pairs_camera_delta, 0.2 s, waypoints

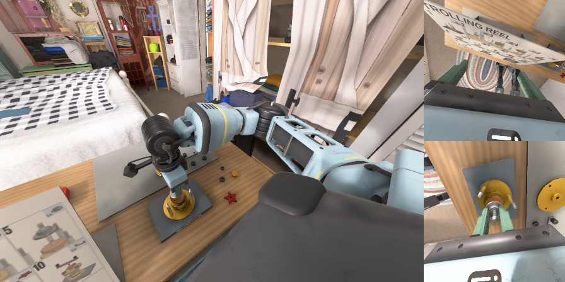R -113 150 438, -1 78 63, -61 -51 61, 23. L -426 148 79, 0 78 63, 75 -42 52, 110. Base. Head -42 39. Camera 503, 0 -78 -63

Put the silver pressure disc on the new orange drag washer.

R: position x=+0 y=+5 z=+4 rotation rx=+0.0 ry=+0.1 rz=-0.1 grip=-9 | L: position x=+0 y=+0 z=+0 | base forward=+0 left=+0 turn_left=+0.0
